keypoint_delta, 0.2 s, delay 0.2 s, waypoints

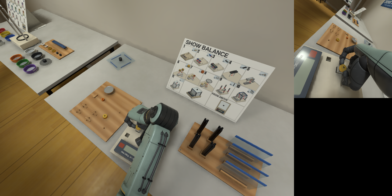R -54 608 292, 0 100 -1, -66 1 75, 1, tips 10 42 129, 36 70 131, 8 53 89, -13 49 79. Base. Camera 661, -2 79 61, 100 3 0

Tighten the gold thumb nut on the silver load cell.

R501500500496501504502501497t509499499i493499498m500500499r500500499 B500500500
